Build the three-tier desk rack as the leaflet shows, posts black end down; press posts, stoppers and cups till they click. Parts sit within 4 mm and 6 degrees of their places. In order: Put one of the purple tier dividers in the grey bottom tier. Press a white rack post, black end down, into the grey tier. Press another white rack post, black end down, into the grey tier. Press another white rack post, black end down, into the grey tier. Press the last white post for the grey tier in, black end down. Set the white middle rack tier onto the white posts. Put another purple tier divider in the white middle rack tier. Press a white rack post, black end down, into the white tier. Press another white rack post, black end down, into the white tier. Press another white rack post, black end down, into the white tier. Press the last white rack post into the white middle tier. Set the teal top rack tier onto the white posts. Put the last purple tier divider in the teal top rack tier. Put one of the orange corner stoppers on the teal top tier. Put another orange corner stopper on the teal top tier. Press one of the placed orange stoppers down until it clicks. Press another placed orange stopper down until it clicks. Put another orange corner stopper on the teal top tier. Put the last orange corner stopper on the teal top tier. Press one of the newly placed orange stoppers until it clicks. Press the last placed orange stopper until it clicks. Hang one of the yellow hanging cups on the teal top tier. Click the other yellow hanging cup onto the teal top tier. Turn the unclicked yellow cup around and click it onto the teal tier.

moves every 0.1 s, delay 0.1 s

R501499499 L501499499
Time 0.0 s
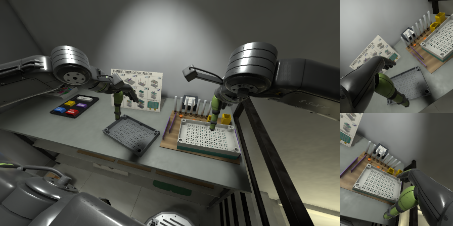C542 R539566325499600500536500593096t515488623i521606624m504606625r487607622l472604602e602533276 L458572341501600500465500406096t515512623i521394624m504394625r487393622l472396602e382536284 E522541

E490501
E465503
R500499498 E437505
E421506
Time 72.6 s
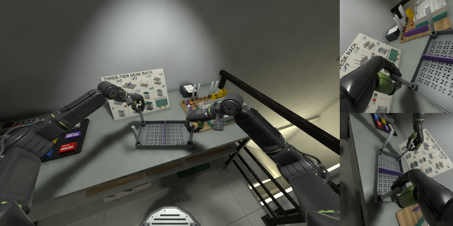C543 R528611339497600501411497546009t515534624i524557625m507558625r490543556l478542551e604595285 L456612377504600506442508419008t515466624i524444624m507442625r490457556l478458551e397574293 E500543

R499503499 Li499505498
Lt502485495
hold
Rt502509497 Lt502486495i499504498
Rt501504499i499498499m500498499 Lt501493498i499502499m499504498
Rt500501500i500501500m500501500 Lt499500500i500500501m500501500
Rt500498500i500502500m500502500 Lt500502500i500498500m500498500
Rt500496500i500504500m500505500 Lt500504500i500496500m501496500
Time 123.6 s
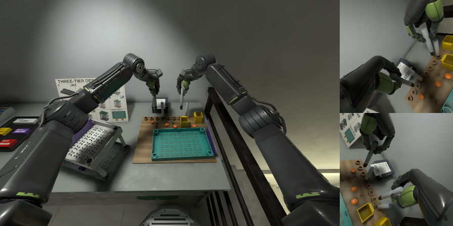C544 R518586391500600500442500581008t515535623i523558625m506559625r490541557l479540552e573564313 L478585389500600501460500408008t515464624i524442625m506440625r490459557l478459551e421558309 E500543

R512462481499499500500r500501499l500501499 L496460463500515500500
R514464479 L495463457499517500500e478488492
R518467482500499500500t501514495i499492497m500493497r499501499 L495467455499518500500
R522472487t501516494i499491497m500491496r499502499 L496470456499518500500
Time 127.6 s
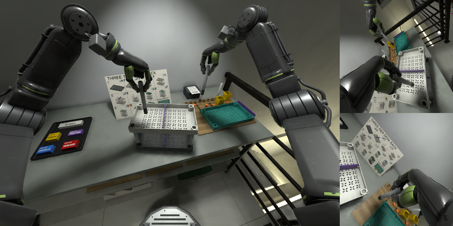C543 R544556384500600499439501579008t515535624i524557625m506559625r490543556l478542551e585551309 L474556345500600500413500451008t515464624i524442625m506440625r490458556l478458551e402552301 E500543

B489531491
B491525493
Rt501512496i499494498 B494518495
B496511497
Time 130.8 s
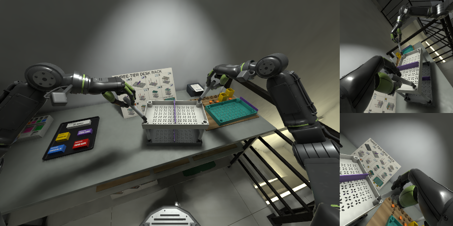C543 R549568373475592529444462573009t515534624i524557625m506559625r490543556l478542551e609579291 L461569338535592518420540455008t515464624i524442625m506440624r490457556l478458551e380573273 E500543

R501506499t500510497i499495499m500494497 L501506498
R502503498 L500503498
R503501496 L497501497
R504499495 L496500497
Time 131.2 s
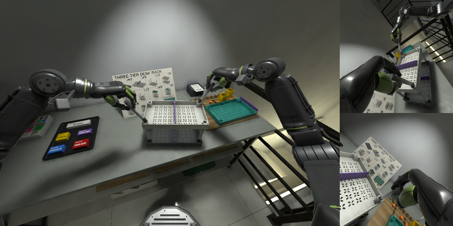C543 R550571373475592529444462573009t515534624i524557625m506559625r490543556l478542551e609580290 L461571338535592518420540455008t515464624i524442625m506440624r490457556l478458551e379573271 E500543

R503499494 L495500496
R500499498497499498500 L500499499499500503500
R494497507492499494500t501509497i499496498m500495498 L509496504495500508500
R489496515488500491500 L516495509493500513500
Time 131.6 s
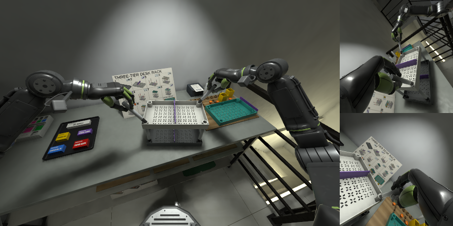C543 R550571372477594526442465574009t515534624i523556625m506559625r490543556l478542551e608577293 L461572338532593517418536455008t515465624i523442625m506440624r490457556l478458551e381572275 E500543

R487496519486500489500t501510497 L519496511492500516500
R487497519486500489500t501513496i499495498m499494497 L521497511491500517500t501484494i499506498
R486498518486501489500t501516495i499494498m499492497 L523498509492500517500
R488501513489501491500t501517494i499493497m499492496 L518501506494500513500
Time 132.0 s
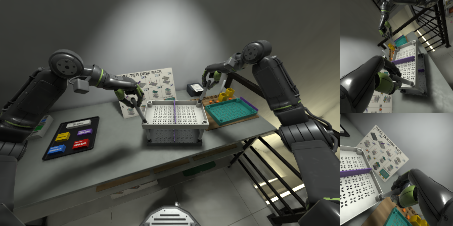C543 R545571379492600506439491579008t515534624i523556625m506559625r490543556l478542551e593565305 L468571342510599504413510452008t515464624i524442625m506440624r490457556l478458551e394565293 E500543

R493503505 L509504502
R498506500t501513496i499494498m500493497 L503506499t501484494i498507497m499509497
R500506498t501510497i499496499m501494498 L501507498
R500506498t501512496i498495498 L500507499
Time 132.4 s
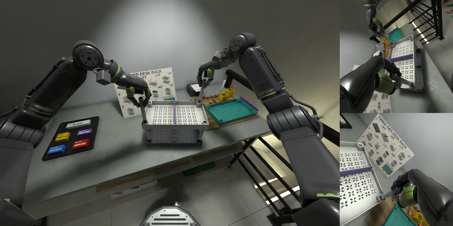C543 R542572382498600499439500579008t515535624i524557625m505559625r490543556l478542551e590563307 L472573343501600500413501452007t514464624i524443625m506440624r490457556l478458551e397564296 E500543

R501506500t501514496i498493498m500492497 Lt502482493i499507497m500509496
R501504500t501515495m499491496 L501504500t502481493i499508498m500510496
R501500499 L501500500t503480492i499508497
R501496499 L500496500
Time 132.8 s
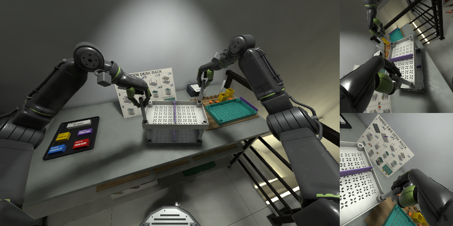C543 R542572382498600499439500579008t515535624i524557625m506559625r490543556l478542551e590563308 L472573344502600500413502452007t514464624i524443625m505440624r490457556l478458551e398564296 E500543

R501493499 L500493500t502480492i498508497
R500491498t500509497i499496498m501494497 L500492499
Lt502482493i498507497
Rt500508498m500495498
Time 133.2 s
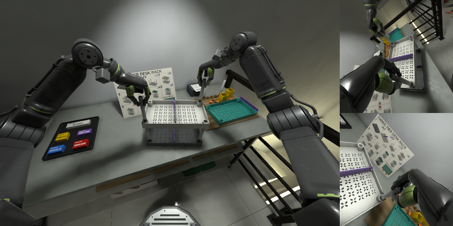C543 R542570382499600499439500579008t515534624i524557625m506559625r490543556l478542551e589562307 L471571343501600500412501452007t514464623i524443625m505440625r490457556l478458551e398563296 E500543

Rt501510497 Lt502483494i498507498m500509496
hold
R500502499t501511497i499495499m500494498 L500501499
R500506497 L500505499t502484494i499507497
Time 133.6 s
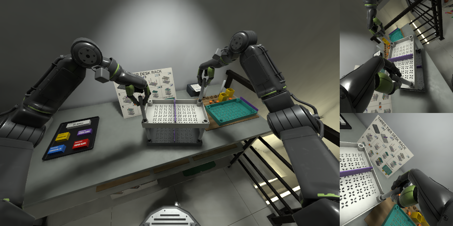C543 R542571382498600499439500579009t515534624i524557625m506559625r490543556l478542551e590562308 L471571343502600500412501452007t514464624i523443625m505440625r490457556l478458551e398563296 E500543

R500507496i499495498m500493497 L500506499t502485494i499506497
R500503497t501510497 Lt502485495m501508497
Ri499496498m500494497
Lt502482493i498507498m500509496
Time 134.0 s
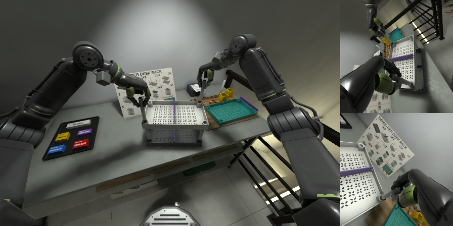C543 R542572381498600499439500579008t515535624i524557625m506559625r490543556l478542551e590564307 L471573344502600500412502452007t514464624i523443625m506440625r490457556l478458551e397564296 E500543

Rt501512496i499494498m500493497 Lt502481493
Rt500506498i499497499m500496498 Lt501490497i499504499m500505498
Rt500499500i499500500m500499500 Lt500501500i500500499m501500500
Rt500498500i500502500m500502500 Lt500502500i500498500m500498500
Rt500496500i500504500m500504500 Lt500504500i500496500m500496500
Rt500490500i501512500m500511500r500499502l500499501 L500500499t500511500i501489500m500489500r500501502l500501501
Rt500489500i500513500m500513500r501496503l501497503 Lt501513500i500486500m500488500r500503503l500501503
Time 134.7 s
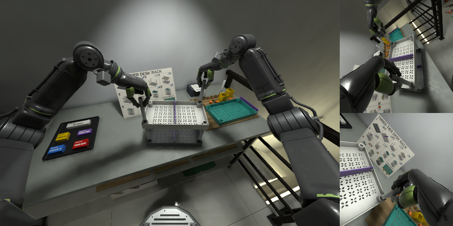C543 R542573381498600499439500579015t514531624i524560625m506562625r490543556l478542551e590564307 L471573344502600500412501452014t514468624i524440625m506437625r490457556l478458551e397564296 E500543

Rm500508500r500499505l501498505 Lt501509500i500490500m500493500r500502506
Rt501497500r500499503 Lr500501504l501501506
Rr500501505l500500502 Li500500501
Rl500500502 Li500500501r500500502l500500503
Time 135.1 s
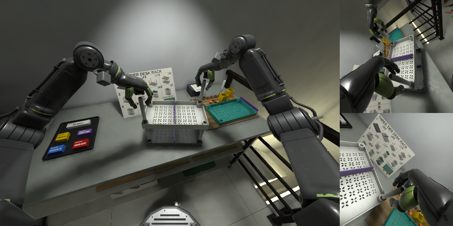C543 R542573381498600499439500579035t515522624i524571625m506572625r490541561l479539556e590564307 L471573344502600500412501452036t515479624i524428625m506428625r490460561l478460556e397564296 E500543

R500497499r500501503 L500497499r500500502l500500502
R500494499r500500502 L501494499r500500502
R500488499l500500502 L501489499r500500502
R500482499 L500483498r500500502l501501501
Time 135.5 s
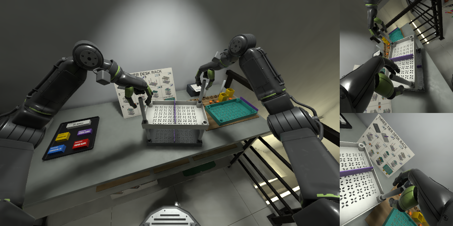C543 R542571381498600499439500579035t515522624i524572625m506572625r490541565l478539557e590562307 L472572344502600500412501452036t515479624i524428626m506428625r490460564l478460559e398563296 E500543

R500478499r500499501 L500479498r500500502
R500477498l501500501 L500477498
R500480498 L500480499
R500486499 L500486499
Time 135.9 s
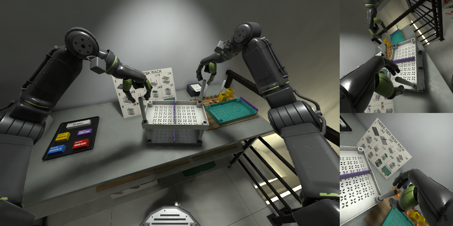C543 R542563381498600499439500579035t515522624i524572625m506572625r490540566l479539559e588557309 L471563343502600500412501452036t515479624i524428626m506428625r490460566l479461560e400558298 E500543

R500492499 L500492499
hold
hold
hold
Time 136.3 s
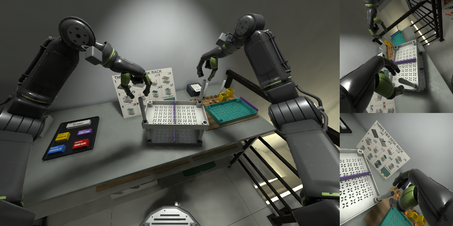C543 R542560381498600499439500579035t515522624i524572625m506572625r490540566l479539559e587555309 L471560343502600500412501452036t515479624i524428626m506428625r490460566l479461560e400557298 E500543

R500497499 L500497499e500495500
R501491499e501490500 L500491499e499490499
R501483499e501483500 L500483499e499484499
R500477498e499477500 L500477499e500478500
R500472498e498474501 L500472499e501475501
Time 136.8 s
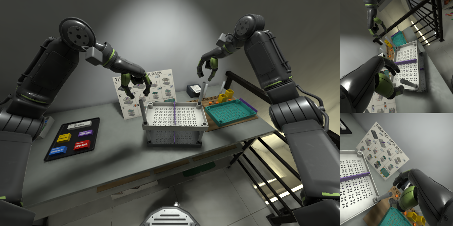C543 R542560381498600499439500579035t515522624i524572625m506572625r490540566l479539559e588553309 L471560343502600500412501452036t515479624i524428626m506428625r490460566l479461560e400555298 E500543

R500474499e497476501 L500474498e502477501
R500476499e497478501 L500477498e502479501
R500477499e499478501 L500477499e501479501
R500479498e499479500 L500479499e501479500
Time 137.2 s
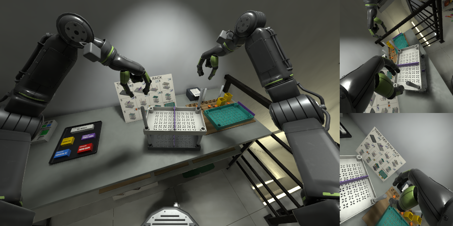C543 R542558381498600499439500579035t515522624i524572625m506572625r490540566l479539559e587553309 L471559343502600500412501452036t515479624i524428626m506428625r490460566l479461560e400555298 E500543

R500481498e500481500 L501482498e500481500
R500486498e500485500 L500487498e499486499
hold
hold
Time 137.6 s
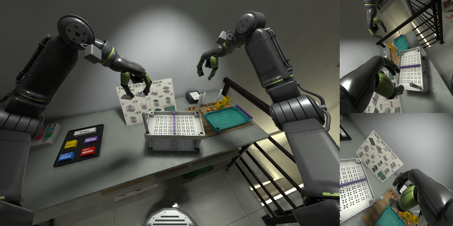C543 R542560381498600499439500579035t515522624i524572625m506572625r490540566l479539559e588555309 L471561343502600500412501452036t515479624i524428626m506428625r490460566l479461560e399557298 E500543

hold
hold
hold
R502500496 L501499501500498500500
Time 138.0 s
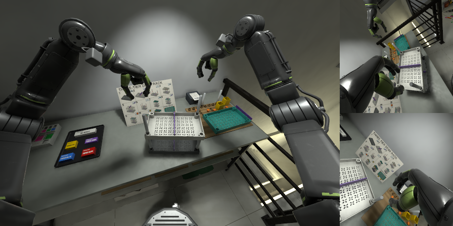C543 R542561381498600499439500579035t515522624i524572625m506572625r490540566l479539559e588555308 L471561343502600500412501452036t515479624i524428626m506428625r490460566l479461560e400557298 E500543

R503501493 L501501504500494500500
R505503489 L501503508500489500500
R507505486500501500500 L502504511500485500500
R509506483 L503505512500482500500
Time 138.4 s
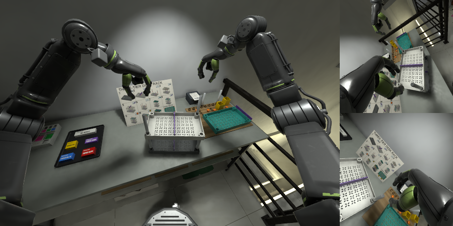C543 R544562378499600499439500580035t515522624i524572625m506572625r490540566l479539559e592558306 L471562346502600500419501442036t515479624i524428626m506428625r490460566l479461560e400557298 E500543

R509506482500501499500 L503506512500481501500
R509508482 L502508513501481501500
R509510483500501500500 L501510514501482500500
R509513483500501500500 L502513514500482500500
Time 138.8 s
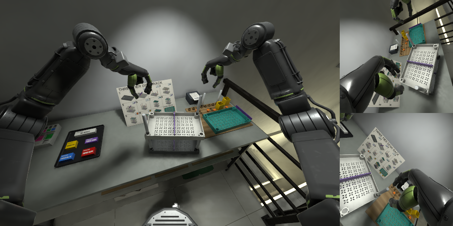C543 R548566371500600499441500581035t515522624i524572625m506572625r490540566l479539559e599564302 L472566352501600500438501421036t515479624i524428626m506428625r490460566l479461560e402557299 E500543

R509515482 L502514514500481500500
R509515483 L502514513500482500500
R508513485500501500500 L502514511500484500500
R506509488 L501510508501487501500
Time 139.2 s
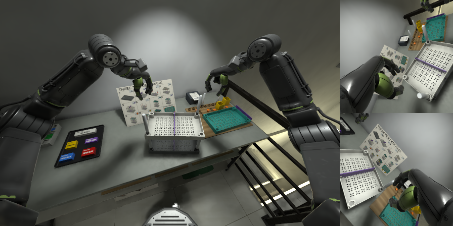C543 R552572364500600500442500581035t515522624i524572625m506572625r490540566l479539559e605569296 L473572359501600500462500408036t515479624i524428626m506428625r490460566l479461560e405559301 E500543

R503505492 L500506504501492501500
R500502495 L500502501500496500500
hold
hold
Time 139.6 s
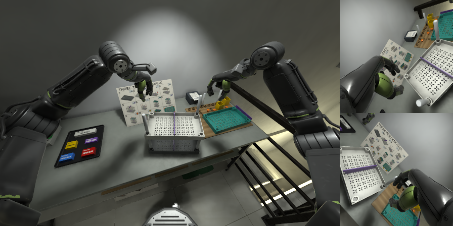C543 R553575361499600500442500582035t515522624i524572625m506572625r490540566l479539559e607571295 L473575361501600500472500404036t515479624i524428626m506428625r490460566l479461560e406559302 E500543

hold
B500499501
B501495502
B503489505
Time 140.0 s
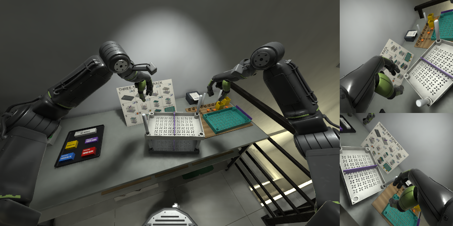C543 R553575361500600500442500582035t515522624i524572625m506572625r490540566l479539559e608571295 L473575361501600500472500404036t515479624i524428626m506428625r490460566l479461560e407559302 E500543

B504482508
B506477511
B507471513
B508466515
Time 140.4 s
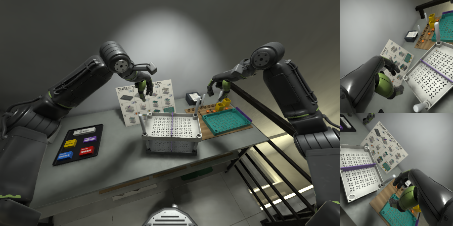C543 R554575361500600500442500582035t515522624i524572625m506572625r490540566l479539559e608571295 L473575361501600500472500404036t515479624i524428626m506428625r490460566l479461560e407559303 E500543

B510461518
B511457520
B512453522
B513449523
